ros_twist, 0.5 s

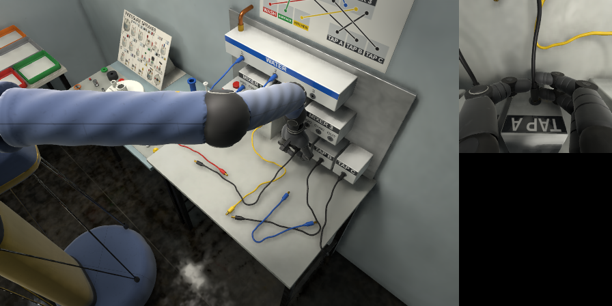R 925 -488 876, 17 1 -99, -6 100 0, 7, tips 0 -18 158, 15 7 160, -15 16 159. Base. Camera 255 -969 1961, 35 49 -80, 76 -64 -6

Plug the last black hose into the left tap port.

twist: {linear: {x: 0.007, y: 0.002, z: 0.001}, angular: {x: 0.00, y: 0.00, z: 0.00}}
gripper: {position: 0.000}
thumb: {thumb_x: 0.000, thumb_y: 0.002, thumb_z: 0.000}
index: {index_x: 0.000, index_y: -0.002, index_z: 0.000}
middle: {middle_x: 0.000, middle_y: -0.002, middle_z: 0.000}
cmd_vel: {linear: {x: 0.000, y: 0.000}, angular: {z: 0.000}}
